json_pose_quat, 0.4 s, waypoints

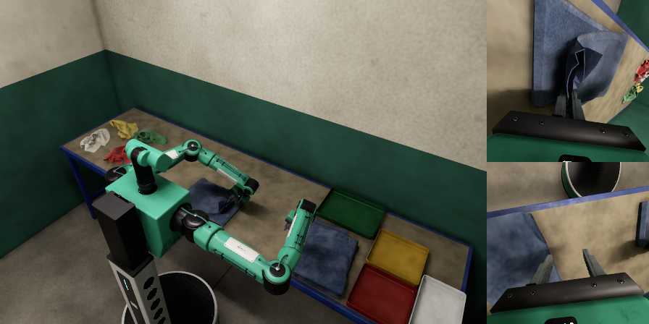R 422 -540 172, 0 26 -97, 0 97 26, 60. L 515 -107 76, -1 61 -79, 0 79 61, 8. Base. Camera -583 -945 1470, 64 44 -63, 57 -82 0
{"right": {"position": [0.422, -0.540, 0.172], "rotation": [0.002, 0.000, -0.991, -0.130], "gripper": 0.060}, "left": {"position": [0.515, -0.107, 0.076], "rotation": [0.004, 0.001, -0.946, -0.324], "gripper": 0.008}, "base": [0.000, 0.000, 0.000]}

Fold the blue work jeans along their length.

{"right": {"position": [0.422, -0.539, 0.172]}, "left": {"gripper": 0.005}}
